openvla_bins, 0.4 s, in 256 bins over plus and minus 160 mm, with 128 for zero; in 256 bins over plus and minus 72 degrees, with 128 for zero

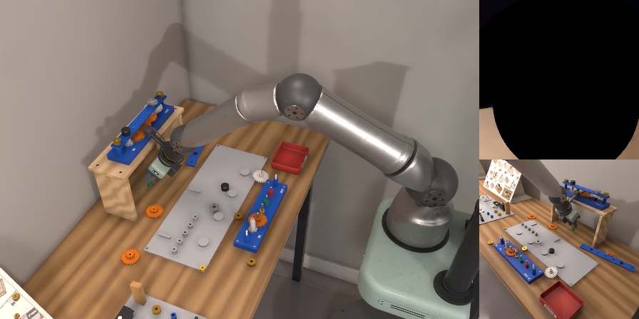R -258 47 1419, -53 44 73, 40 -63 67, 24. Camera 1025, -2 -74 -67

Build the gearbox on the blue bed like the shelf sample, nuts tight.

127 130 130 128 128 128 55
